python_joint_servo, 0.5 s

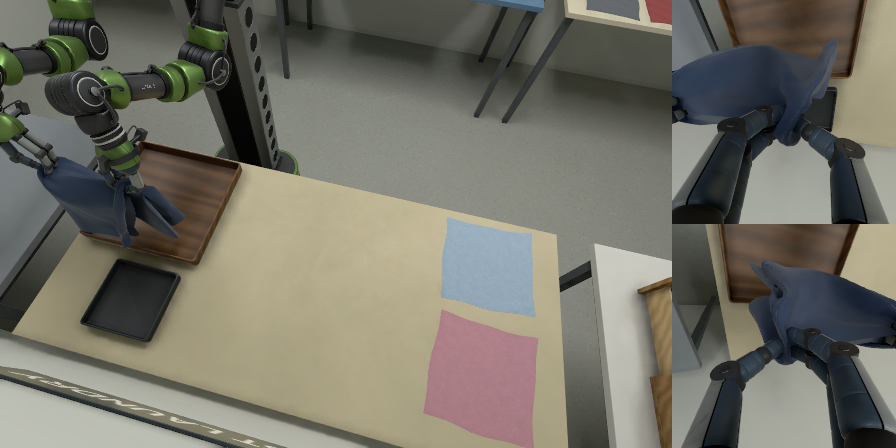R joints -13 26 96 -24 -109 -95, 631 -99 320, 14 35 -93, -23 92 31, 2, tips 0 -8 144, 12 10 146, -12 12 147. L joints -11 26 97 -24 -109 -96, 630 107 323, 15 -34 -93, 22 93 -30, 0, tips 0 13 143, 12 -2 144, -12 -1 146. Torso joints 779. Base. Camera 957 682 1016, -46 -9 -88, -25 97 3
right.servo_j([-0.223, 0.458, 1.670, -0.412, -1.900, -1.664])
right.gripper.move(0.002)
right.move_thumb(0.000, -0.008, 0.144)
right.move_index(0.012, 0.010, 0.146)
right.move_middle(-0.012, 0.012, 0.147)
left.servo_j([-0.200, 0.453, 1.685, -0.413, -1.906, -1.679])
left.gripper.move(0.000)
left.move_thumb(0.000, 0.013, 0.143)
left.move_index(0.012, -0.002, 0.144)
left.move_middle(-0.012, -0.001, 0.146)
torso.move(0.779)
base.move(0.000, 0.000, 0.000)

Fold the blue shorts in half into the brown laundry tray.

right.servo_j([-0.221, 0.458, 1.671, -0.412, -1.899, -1.664])
right.gripper.move(0.000)
right.move_thumb(0.000, 0.017, 0.129)
right.move_index(0.012, -0.010, 0.136)
right.move_middle(-0.012, -0.010, 0.136)
left.servo_j([-0.203, 0.455, 1.684, -0.416, -1.908, -1.678])
left.move_thumb(0.000, -0.009, 0.131)
left.move_index(0.012, 0.014, 0.135)
left.move_middle(-0.012, 0.019, 0.134)
